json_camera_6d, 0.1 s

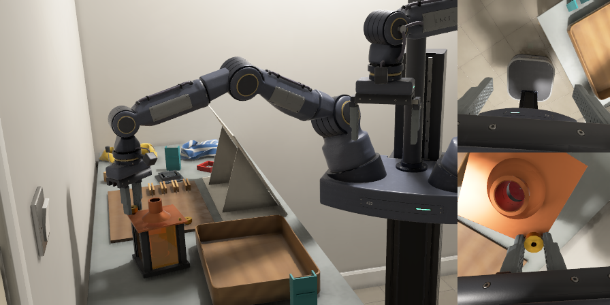R -242 138 1467, 5 95 29, -59 26 -76, 25. L 325 -35 1220, 6 95 30, -91 -7 42, 110. Base. Camera 700, -6 -95 -30
{"right": {"position": [-0.242, 0.138, 1.467], "rotation": [0.804, 0.137, -0.579, -0.593, 0.265, -0.761], "gripper": 0.025}, "left": {"position": [0.325, -0.035, 1.220], "rotation": [-0.418, 0.293, -0.860, -0.907, -0.074, 0.415], "gripper": 0.110}, "base": [0.000, 0.000, 0.000]}

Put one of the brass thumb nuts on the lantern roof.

{"right": {"position": [-0.240, 0.139, 1.468], "rotation": [0.399, 0.246, -0.883, -0.915, 0.164, -0.368], "gripper": 0.000}, "left": {"position": [0.326, -0.035, 1.220], "rotation": [-0.418, 0.292, -0.860, -0.907, -0.074, 0.415], "gripper": 0.110}, "base": [0.000, 0.000, 0.000]}
